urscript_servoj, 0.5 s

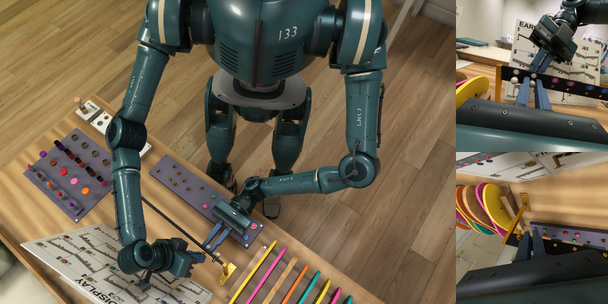R joints 55 16 -51 51 84 -89 -136, 529 -85 118, -26 54 -80, -42 -81 -40, 6. L joints 53 13 -115 82 -55 -65 -53, 494 -64 114, 88 -48 0, -48 -88 0, 12. Torso joints 479. Base. Camera 699 47 1037, -47 -10 -88, -17 99 -3
servoj([0.9523, 0.2868, -0.8843, 0.8870, 1.4622, -1.5563, -2.3787]) # right
rq_move(241) # right
servoj([0.9256, 0.2252, -2.0086, 1.4229, -0.9557, -1.1311, -0.9289]) # left
rq_move(227) # left
set_torso([0.479])
set_base([0.000, 0.000, 0.0000])

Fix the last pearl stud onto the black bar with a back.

servoj([0.9399, 0.2956, -0.8839, 0.9211, 1.4607, -1.5549, -2.3587]) # right
rq_move(240) # right
servoj([0.9269, 0.2219, -2.0067, 1.4170, -0.9537, -1.1276, -0.9279]) # left
rq_move(255) # left
set_base([0.000, 0.000, -0.0001])
